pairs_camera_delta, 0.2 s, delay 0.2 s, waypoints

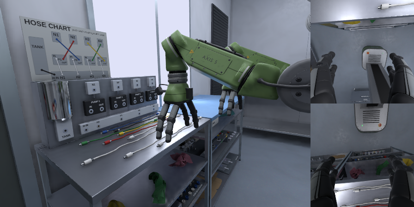R 355 27 729, 5 98 18, -71 16 -69, 126, tips 18 -74 147, 18 74 147, -18 74 147, -18 -74 147. L 76 83 501, 5 98 18, 71 -16 69, 126, tips 18 74 147, 18 -74 147, -18 -74 147, -18 74 147. Base. Camera 1163, -5 -98 -18

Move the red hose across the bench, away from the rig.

R: position x=+1 y=-1 z=+6 rotation rx=+0.1 ry=+3.0 rz=+0.5 grip=-2 thumb thumb_x=+0 thumb_y=+6 thumb_z=+0 index index_x=+0 index_y=-6 index_z=+0 middle middle_x=+0 middle_y=-6 middle_z=+0 ring ring_x=+0 ring_y=+6 ring_z=+0 | L: position x=+0 y=+0 z=+7 rotation rx=+0.1 ry=+3.0 rz=+0.5 grip=-2 thumb thumb_x=+0 thumb_y=-6 thumb_z=+0 index index_x=+0 index_y=+6 index_z=+0 middle middle_x=+0 middle_y=+6 middle_z=+0 ring ring_x=+0 ring_y=-6 ring_z=+0
